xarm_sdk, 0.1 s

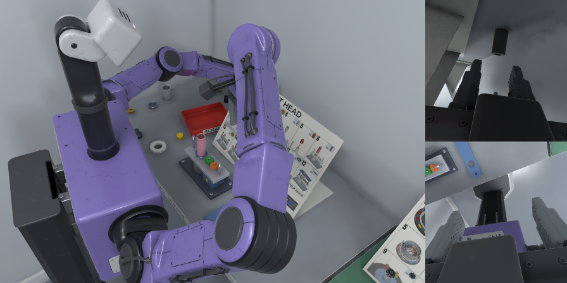R 341 -110 444, 0 0 -100, 0 -100 0, 94. L 690 248 59, 32 -75 -58, 92 39 0, 39. Base. Camera 24 -637 1014, 29 65 -70, 91 -41 0
right.set_servo_cartesian([341.4, -109.6, 443.5, -180.0, -0.1, 0.1])
right.set_gripper_position(850)
left.set_servo_cartesian([689.6, 248.5, 59.4, -180.0, 54.4, 113.3])
left.set_gripper_position(357)
base.move(0.0, 0.0, 0.0)

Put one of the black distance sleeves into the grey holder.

right.set_servo_cartesian([341.3, -109.7, 443.6, -180.0, -0.1, 0.1])
left.set_servo_cartesian([689.7, 248.9, 59.3, -179.9, 54.5, 113.3])
left.set_gripper_position(260)
base.move(0.0, -0.1, 0.0)
